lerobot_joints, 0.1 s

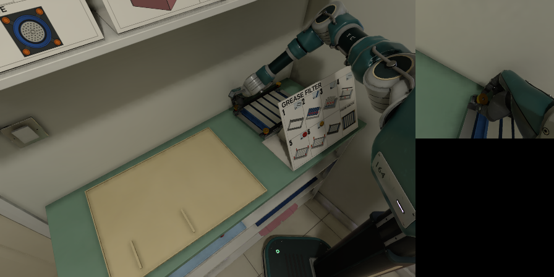R joints 55 90 -102 89 -147 36 -76, 359 -619 902, 0 0 -100, 51 -86 0, 9, tips 15 29 124, 17 62 125, 6 44 64, -10 41 57, -22 41 52. Torso joints 848. Base. Camera 416 225 1649, 8 -65 -76, -100 -4 -7
{"j1.pos": 54.7, "j2.pos": 90.0, "j3.pos": -101.7, "j4.pos": 88.6, "j5.pos": -147.4, "j6.pos": 36.3, "j7.pos": -75.7, "grip.pos": 10, "thumb_x.pos": 14.8, "thumb_y.pos": 28.7, "thumb_z.pos": 124.0, "index_x.pos": 16.8, "index_y.pos": 62.2, "index_z.pos": 125.2, "middle_x.pos": 6.4, "middle_y.pos": 44.0, "middle_z.pos": 63.7, "ring_x.pos": -9.9, "ring_y.pos": 41.2, "ring_z.pos": 57.1, "little_x.pos": -21.7, "little_y.pos": 40.6, "little_z.pos": 52.0, "t1.pos": 848.3, "forward.pos": 0.0, "left.pos": 0.0, "turn_left.pos": 0.0}

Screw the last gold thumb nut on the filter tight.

{"j1.pos": 54.7, "j2.pos": 89.9, "j3.pos": -101.5, "j4.pos": 88.8, "j5.pos": -147.1, "j6.pos": 37.3, "j7.pos": -75.2, "grip.pos": 0, "thumb_x.pos": 17.9, "thumb_y.pos": 59.0, "thumb_z.pos": 112.1, "index_x.pos": 20.5, "index_y.pos": 33.3, "index_z.pos": 112.1, "middle_x.pos": 6.4, "middle_y.pos": 45.0, "middle_z.pos": 62.7, "ring_x.pos": -9.9, "ring_y.pos": 42.2, "ring_z.pos": 56.0, "little_x.pos": -21.7, "little_y.pos": 41.6, "little_z.pos": 51.0, "t1.pos": 848.3, "forward.pos": 0.0, "left.pos": 0.0, "turn_left.pos": 0.0}
